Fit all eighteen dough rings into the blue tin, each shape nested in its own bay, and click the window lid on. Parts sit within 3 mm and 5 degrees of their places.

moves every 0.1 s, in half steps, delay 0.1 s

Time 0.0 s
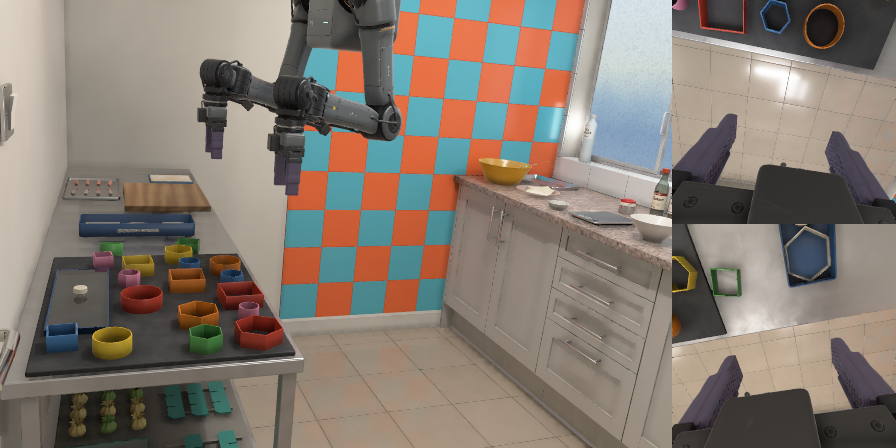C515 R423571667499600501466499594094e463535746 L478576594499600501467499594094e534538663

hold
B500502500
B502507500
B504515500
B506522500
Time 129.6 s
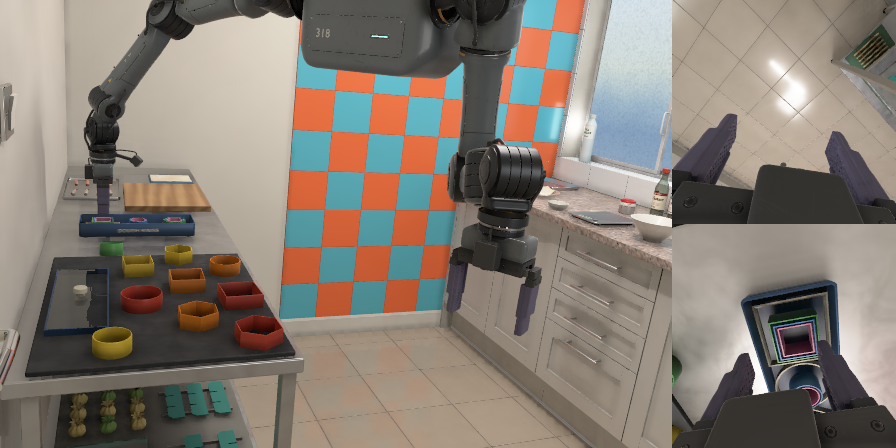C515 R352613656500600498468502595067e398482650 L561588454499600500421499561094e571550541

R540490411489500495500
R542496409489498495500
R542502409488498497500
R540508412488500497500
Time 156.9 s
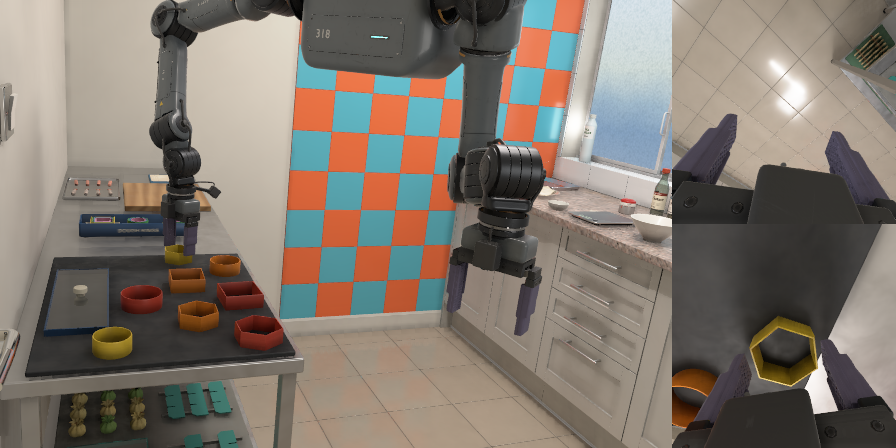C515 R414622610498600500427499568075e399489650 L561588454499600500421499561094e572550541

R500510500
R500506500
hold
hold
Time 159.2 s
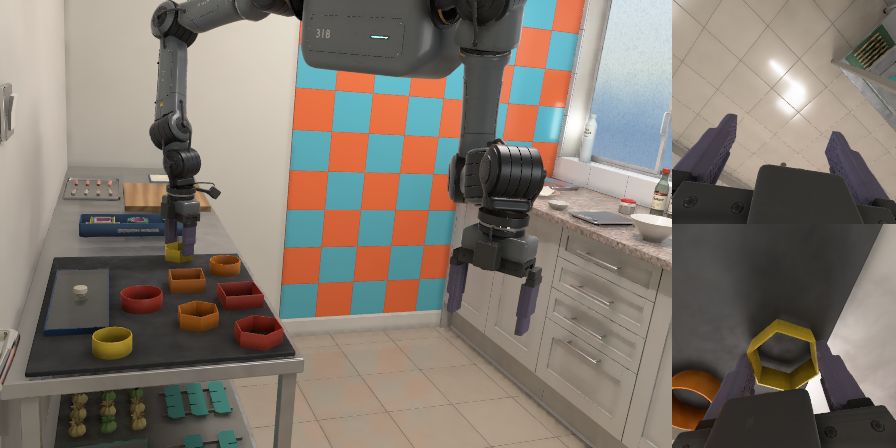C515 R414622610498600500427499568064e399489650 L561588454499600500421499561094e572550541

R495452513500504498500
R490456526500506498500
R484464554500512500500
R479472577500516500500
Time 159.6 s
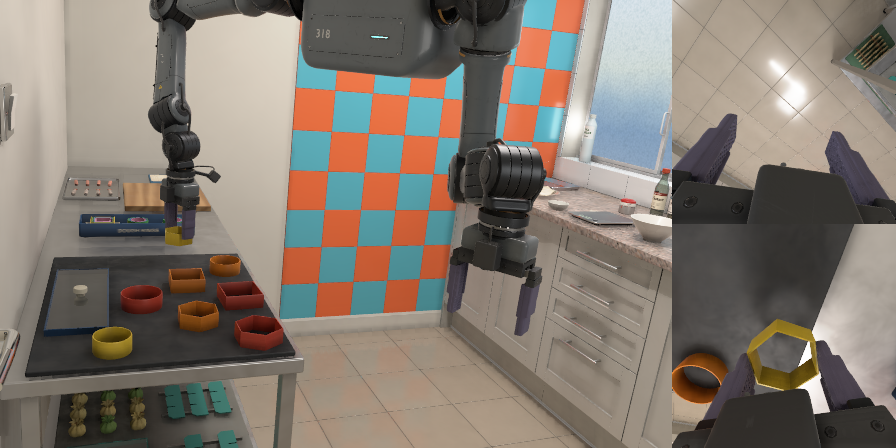C515 R413611613499600500428499570064e398478652 L561588454499600500421499561094e572550541

R476480589500518500500
R474484592498520502500
R475490597498522502500
R472494598500522500500
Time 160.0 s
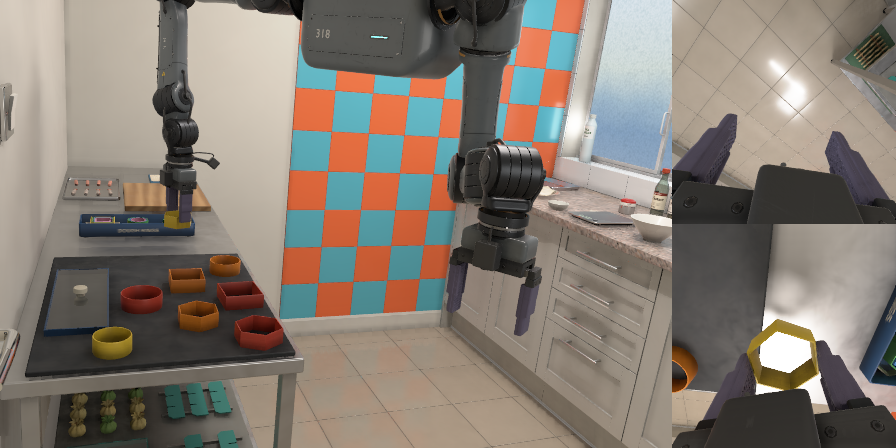C515 R408607631498600500439499579064e398465653 L561588454499600500421499561094e571550541

R473496596500520500500
R475500597500520500500
R475506597500520500500
R474510592500520500500
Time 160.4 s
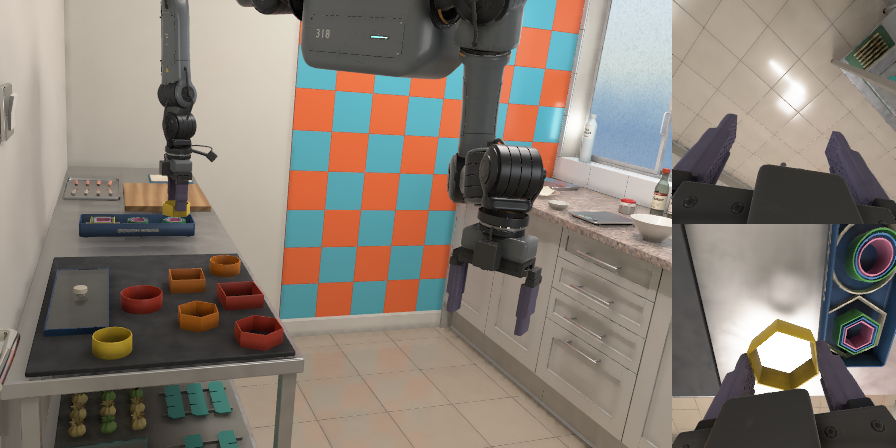C515 R402606653499600500452499588064e398461653 L561588454499600500421499561094e572550541

R478512583500518500500
R483516570500514502500
R485520548500510502500
R491524531502508500500
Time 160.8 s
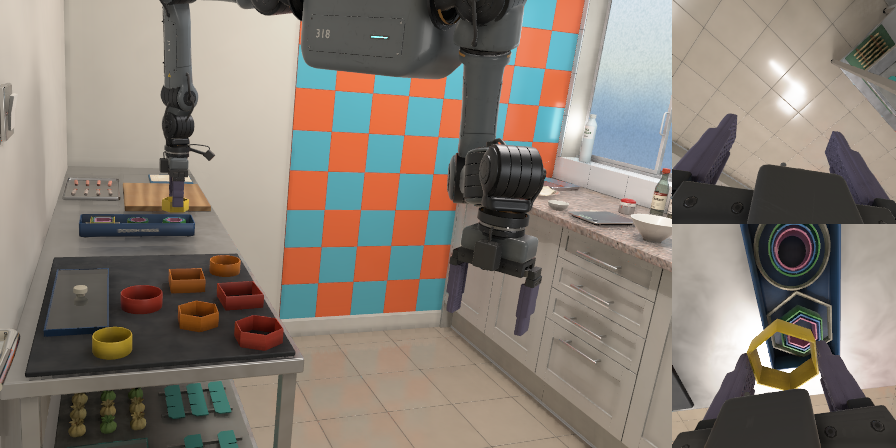C515 R397609672498600500465499594064e399466654 L561588454499600500421499561094e572550541

R495524513
R497520503
R498518498
R500516500
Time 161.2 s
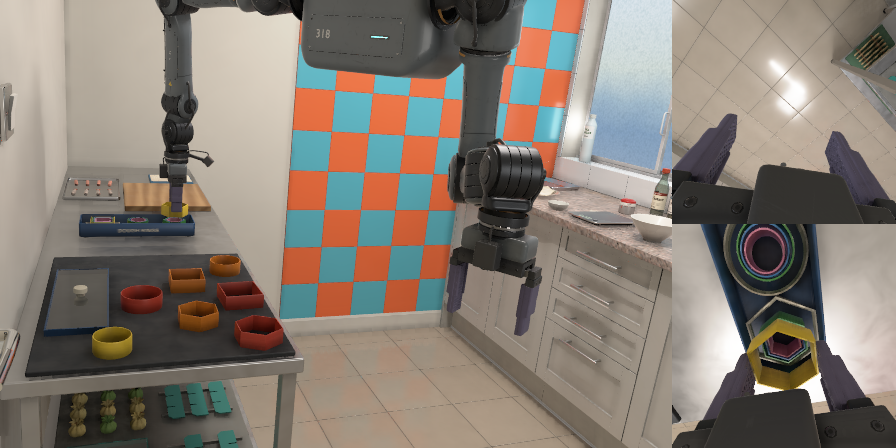C515 R396614676498600501468499595064e400471655 L561588454499600500421499561094e572550541

R500510500
hold
hold
hold
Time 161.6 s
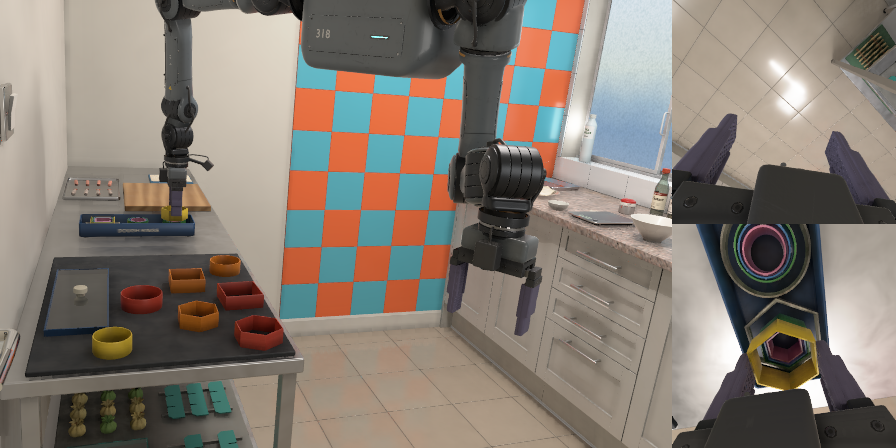C515 R396616676498600501468499595064e400473655 L561588454499600500421499561094e572550541

hold
R502504500
R502508502
R500510502
R500508500
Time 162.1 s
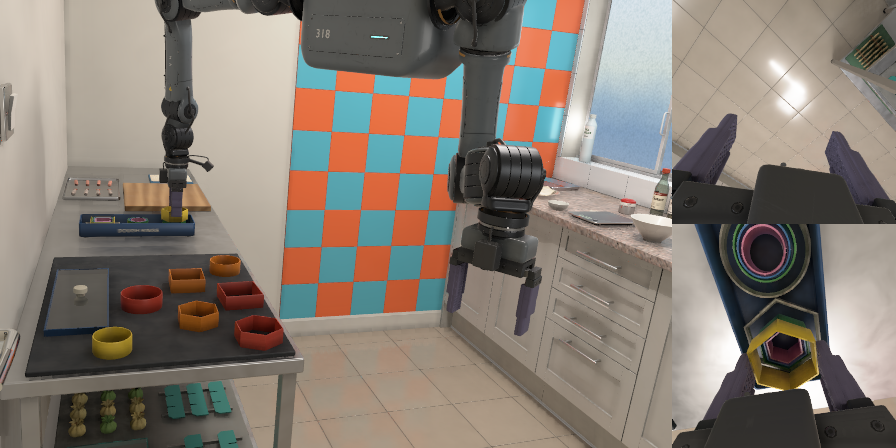C515 R396617676498600501468499595064e400474655 L561588454499600500421499561094e572550541

R500510498
R500510500
R500510500
R500510500
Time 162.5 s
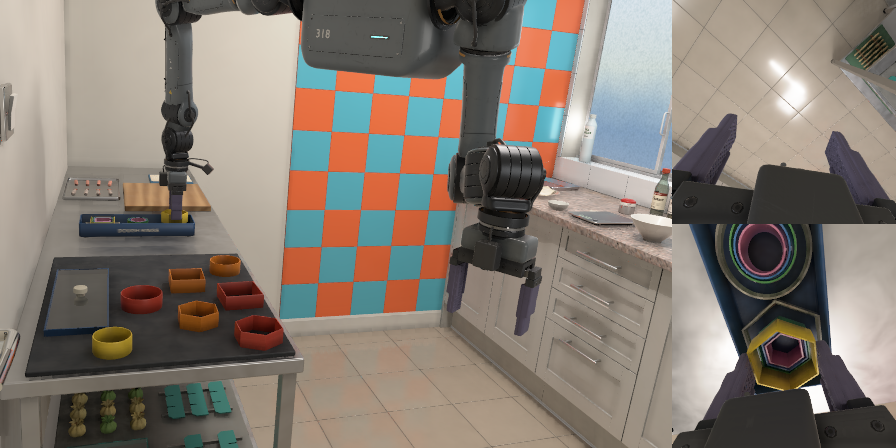C515 R396619676498600501468499595064e401476655 L561588454499600500421499561094e572550541

R500510500
R500510500
R500510500
R500508500
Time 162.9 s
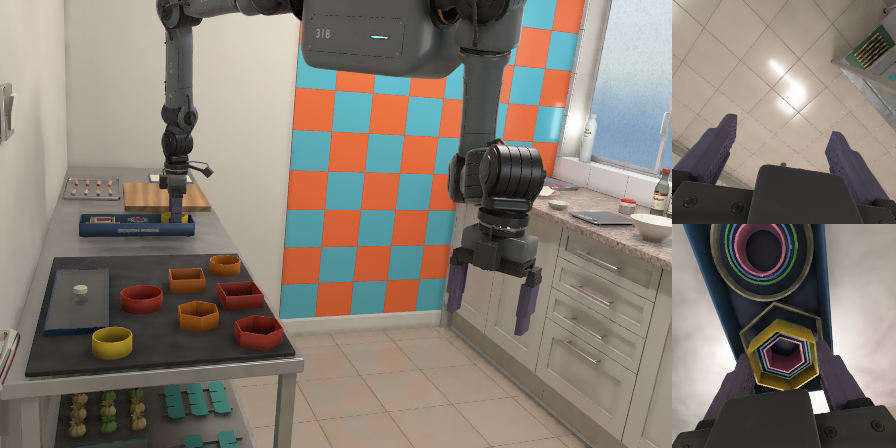C515 R396621676498600501468499595064e401479656 L561588454499600500421499561094e572550541

R500508500
R500508500
R500506500
R498502500
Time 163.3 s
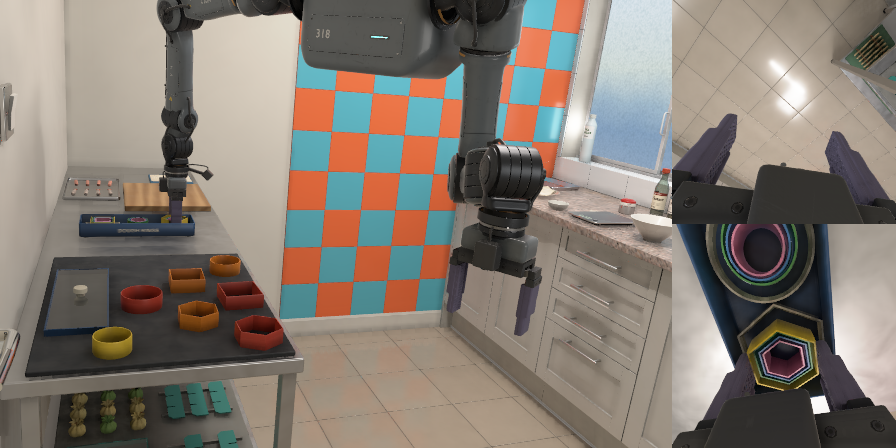C515 R396623676498600501468499595064e402481656 L561588454499600500421499561094e572550541

hold
hold
R500500500500500500496
R500502500500500500509
hold
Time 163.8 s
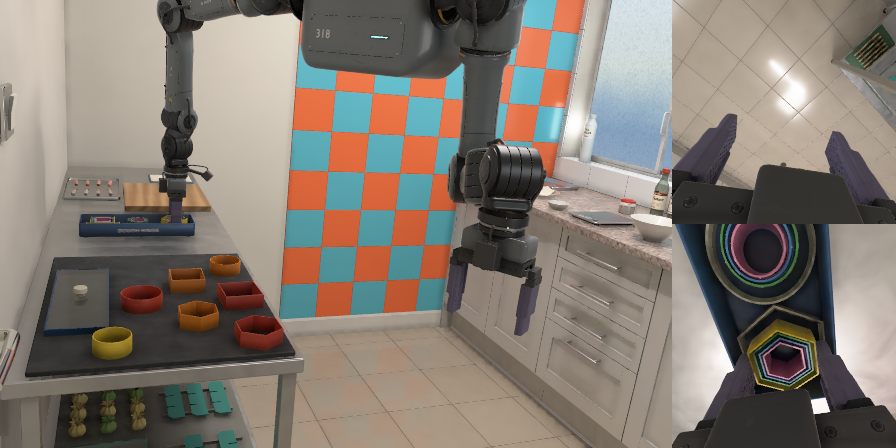C515 R395623676498600501468499595064e402481656 L561588454499600500421499561094e572550541

R500502500
R500502500
R500502500
R500502500
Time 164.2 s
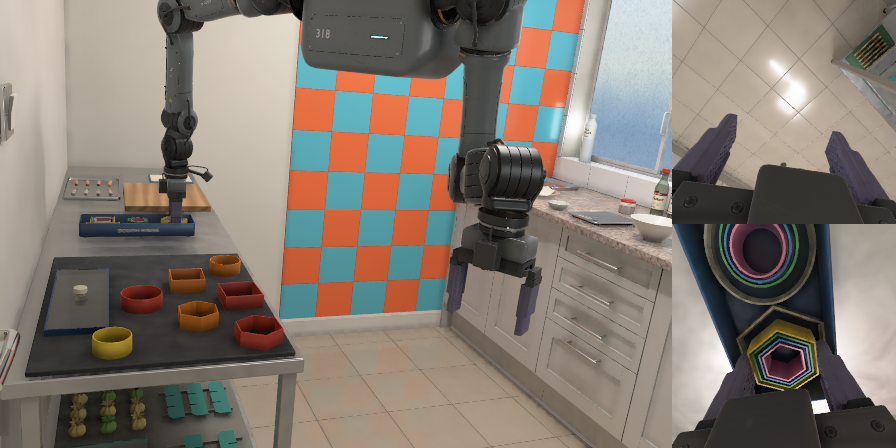C515 R395624676498600501468499595064e402482656 L561588454499600500421499561094e572550541

R500502500
R500504500
hold
hold
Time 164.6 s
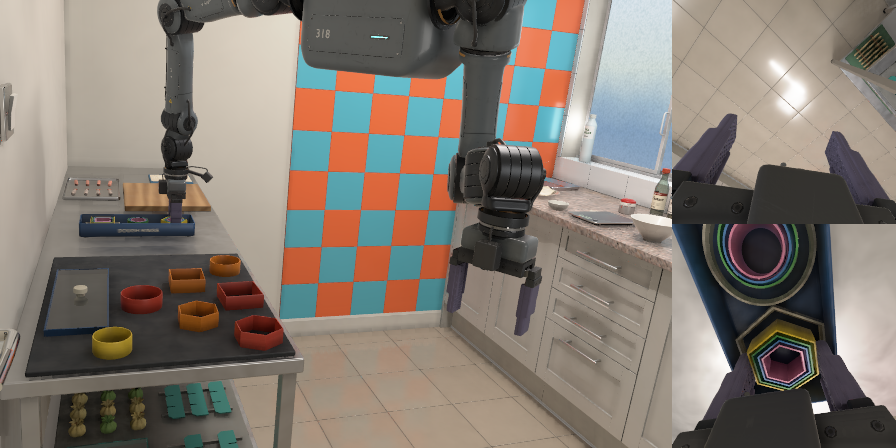C515 R395624676498600501468499595064e402482656 L561588454499600500421499561094e572550541

R500500500500500500514
R500500500500500500504
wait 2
R500500500500500500497
hold
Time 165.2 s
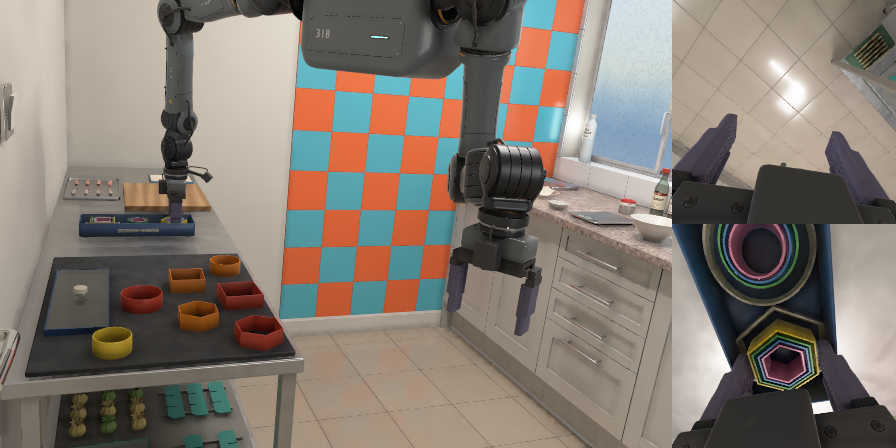C515 R395624676498600501468499595068e402482656 L561588454499600500421499561094e572550541

hold
R500502500500500500497
hold
hold
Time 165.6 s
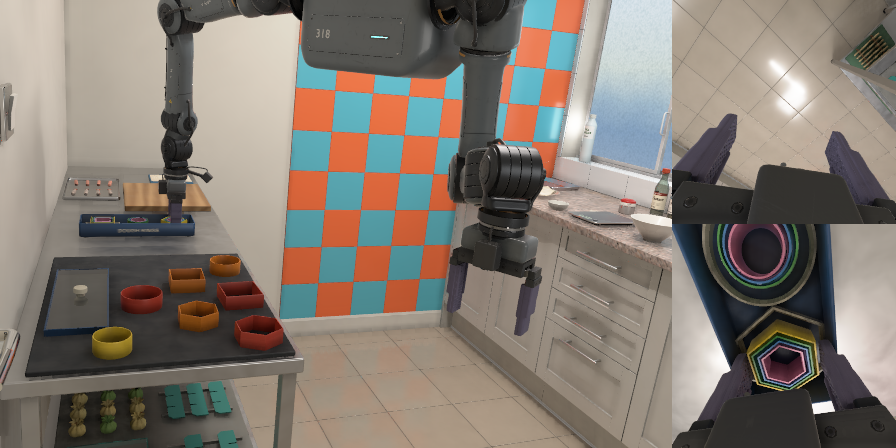C515 R395625676498600501468499595070e402482656 L561588454499600500421499561094e572550541

R500498500500500500509
hold
hold
R502490500
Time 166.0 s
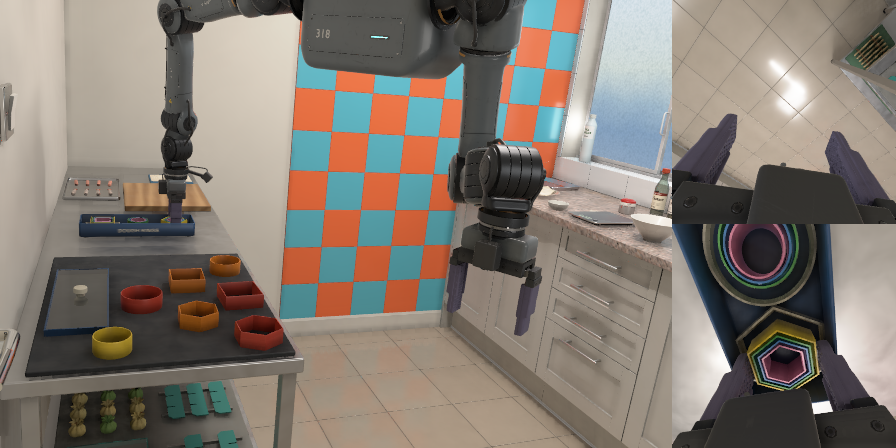C515 R395624676498600501468499595069e402482656 L561588454499600500421499561094e572550541

R502478500
R500466500
R502458492498500500505
R503464468498496500500
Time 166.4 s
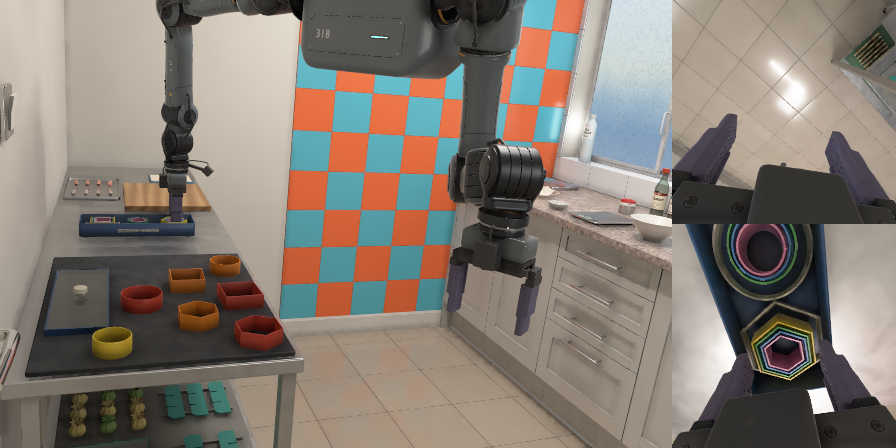C515 R396619676498600501468499595074e401478655 L561588454499600500421499561094e572550541

R505478442500494500500
R506486415500494500500
R508488406500492500500
R509490402500492500500
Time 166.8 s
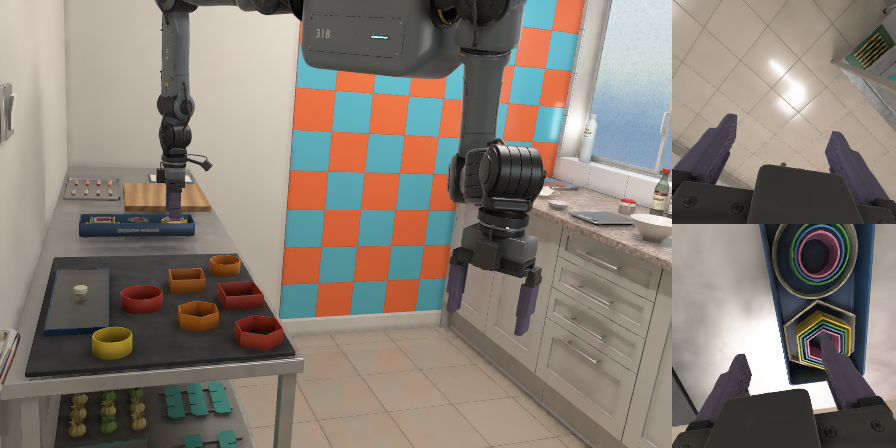C515 R397614661498600500464499593074e399470654 L561588454499600500421499561094e572550541

R510492400500492500500
R510492400500492500500
R512494400500492500500
R512494398500492498500
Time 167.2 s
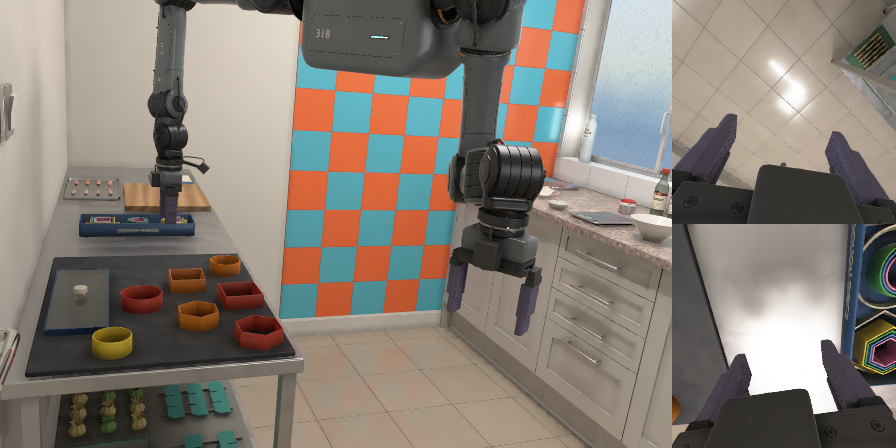C515 R399612639497600500458499591074e398468653 L561588454499600500421499561094e572550541

R512494398500492498500
R510496400500492500500
R509498402500492500500
R507498401500492500500
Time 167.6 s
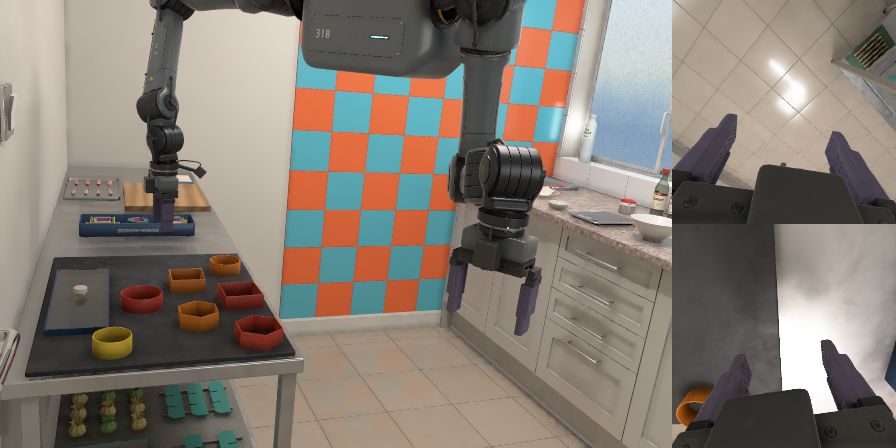C515 R402611617498600500452499588074e398473652 L561588454499600500421499561094e572550541

R507498401500492500500
R509498402500492500500
R512496400500492500500e492558463
R510498400500492500500
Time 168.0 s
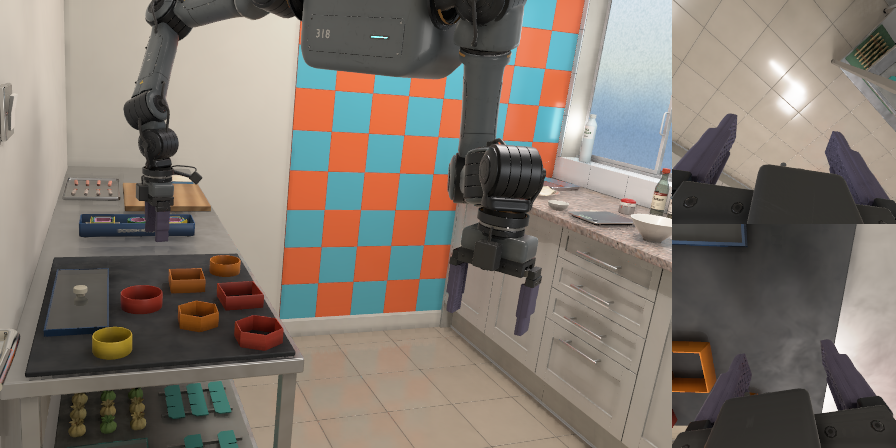C515 R404610595498600500447499585074e397485648 L561588454499600500421499561094e572550541

R508498399500492500500
R511498402500492500500
R510498400500492500500
R510500400500492500500
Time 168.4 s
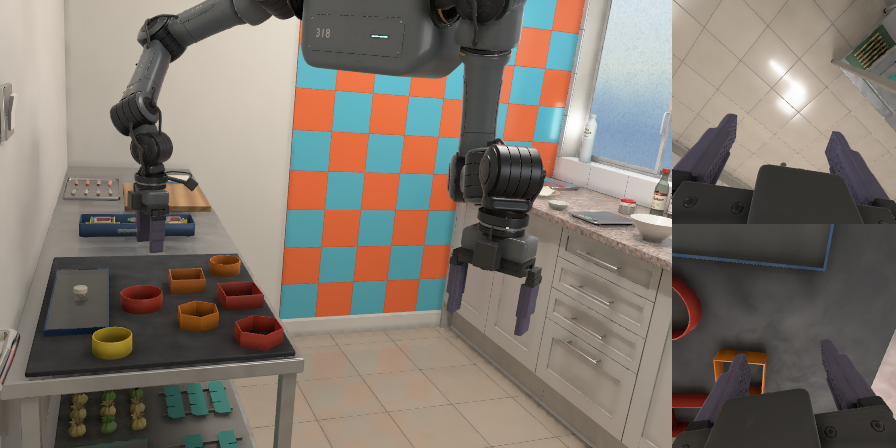C515 R406609572498600500441499581074e396499637 L561588454499600500421499561094e572550541

R512500400500492500500
R510500400500492500500
R510500400500492500500
R509500402500492500500
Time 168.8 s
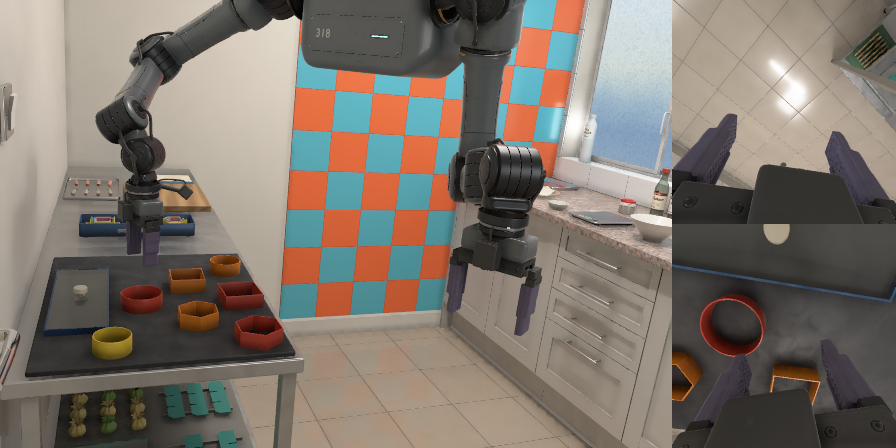C515 R408609550498600499436499577074e396512620 L561588454499600500421499561094e572550541

R509502402500492500500
R509502402500492500500e511520404
R510504400500492500500
R508504399500492500500
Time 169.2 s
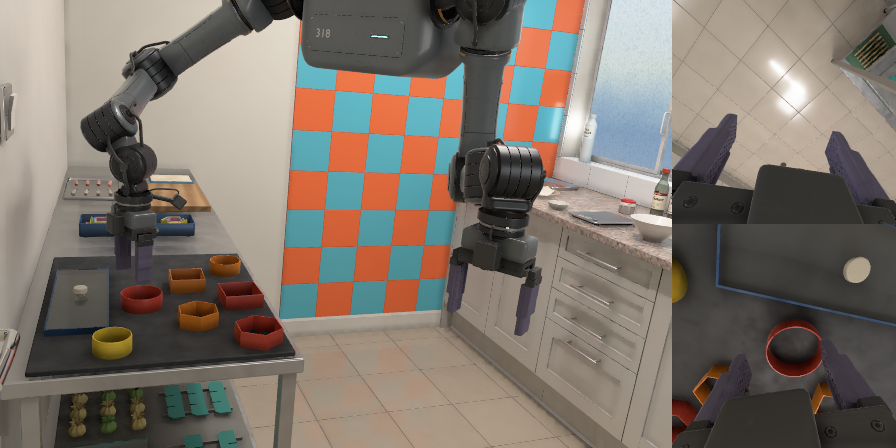C515 R411610528499600499432499573074e399518600 L561588454499600500421499561094e572550541

R510506400500492500500
R509506402500492502500
R510508406500492502500
R509510412500494500500
